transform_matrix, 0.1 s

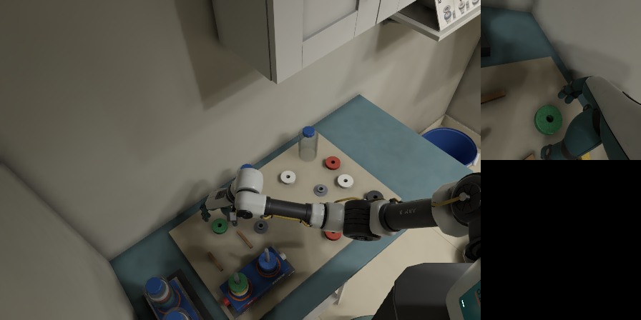R 584 -377 918, 2 12 -99, 97 -26 -1, 79, tips 15 0 125, 24 94 125, 6 94 125, -10 41 65, -21 39 59. Base. Camera 372 165 1965, 12 -59 -80, -99 -5 -12
matrix: 0.257 0.966 0.022 0.584 0.959 -0.258 0.118 -0.377 0.120 -0.009 -0.993 0.918; gripper: 0.079; thumb: 0.015 0.000 0.125; index: 0.024 0.094 0.125; middle: 0.006 0.094 0.125; ring: -0.010 0.041 0.065; little: -0.021 0.039 0.059
base: 0.000 0.000 0.000

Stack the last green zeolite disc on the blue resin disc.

matrix: 0.253 0.967 0.024 0.594 0.962 -0.254 0.102 -0.375 0.105 -0.003 -0.995 0.914; ring: -0.010 0.041 0.066
